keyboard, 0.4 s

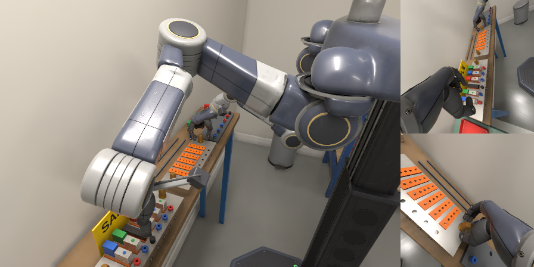R 10 540 849, -1 100 0, -99 -1 15, 32, tips 15 23 125, 24 70 125, 6 70 125, -10 39 64, -22 40 58. L -102 404 324, 0 100 0, 24 0 -97, 18, tips 17 -23 106, 17 -70 107, 6 -44 74, -10 -40 66, -21 -39 60. Base. Camera 581, 1 52 85, 100 -2 0

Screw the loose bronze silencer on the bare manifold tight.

R> x7 thumb 0 6 0 index -1 -5 0 middle 0 -5 0 ring 0 1 2 little 0 -1 2
